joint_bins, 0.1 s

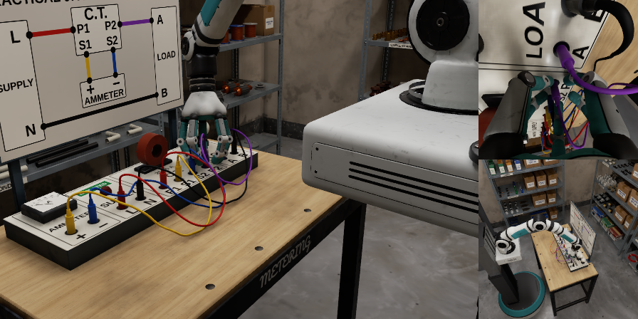R joints 12 56 81 11 61 -160, 603 -74 863, -25 22 -94, -73 59 34, 39, tips 0 -26 147, 26 -8 147, 16 22 146, -17 25 147, -26 -8 147. Torso joints 739. Base. Camera -137 677 1267, 61 -71 -36, -76 -65 -1

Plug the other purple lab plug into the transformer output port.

128 128 128 128 128 128 74 128 128 128 128 128 128 128 128 128 129 127 128 128 128 128 128 128 128 128
